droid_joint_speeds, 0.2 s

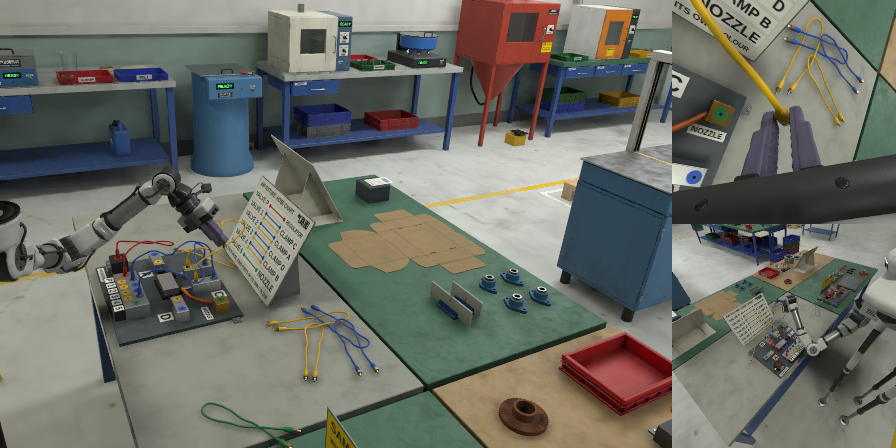R joints -76 59 56 112 -70 -90 -71, 762 187 246, 59 -25 -77, 57 -54 62, 12. Torso joints 685. Base. Camera 510 -1284 1003, 34 84 -43, 93 -35 5

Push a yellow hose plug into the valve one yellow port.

[-0.06, 0.05, 0.08, 0.12, 0.21, 0.03, 0.32, 1.00, 0.000, 0.000, 0.000, 0.00]
